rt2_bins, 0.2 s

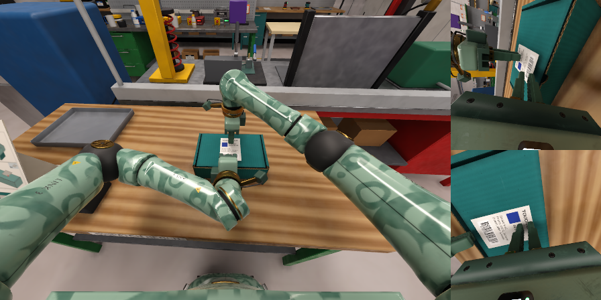R 569 -22 92, 1 0 -100, 100 -3 1, 10. L 457 -9 106, 90 -2 -43, -43 0 -90, 8. Base. Head 0 48. Camera 149 0 501, 66 0 -75, 0 -100 0

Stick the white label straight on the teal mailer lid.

0 127 128 134 128 128 128 232 123 149 137 130 140 131 234 128 128 128 128 128
